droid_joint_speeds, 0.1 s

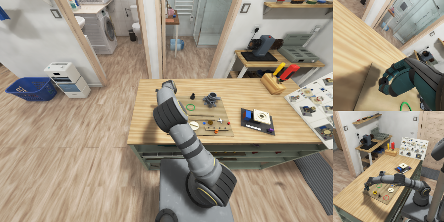R joints -49 49 -44 86 13 26 36, 604 119 65, 0 0 -100, 93 -37 0, 18, tips 13 22 105, 20 53 106, 5 54 106. Torso joints 594. Base. Head 0 53. Camera 14 159 678, 60 0 -80, 0 -100 0

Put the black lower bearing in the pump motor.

[-0.02, -0.06, -0.03, 0.00, -0.02, 0.05, -0.01, 0.95, 0.000, 0.000, 0.000, 0.000, 0.000, 0.000, 0.000, 0.000, 0.000, 0.000, 0.000, 0.000, 0.00, 0.00, 0.00]
